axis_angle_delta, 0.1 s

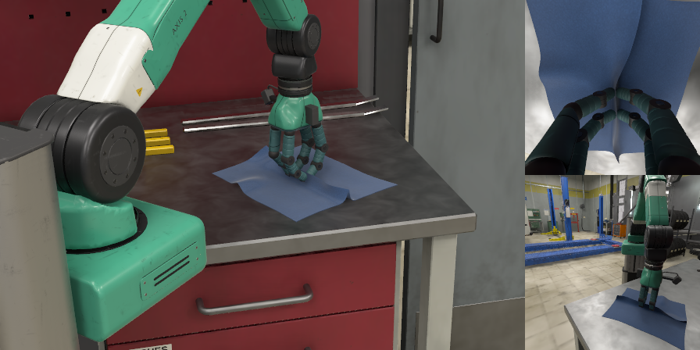R 601 39 900, 0 0 -100, 95 -31 0, 0, tips 18 -3 146, 18 12 145, -18 13 146, -18 -2 145. Camera -613 -727 1533, 75 52 -41, 56 -83 -3

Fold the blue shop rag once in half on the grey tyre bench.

position: 0.1 -0.1 0.1; rotation: 0.39 0.91 -0.11 3.0; thumb: 0.0 2.3 -1.4; index: 0.0 -3.2 -1.9; middle: 0.0 -3.3 -1.9; ring: 0.0 3.0 -2.1
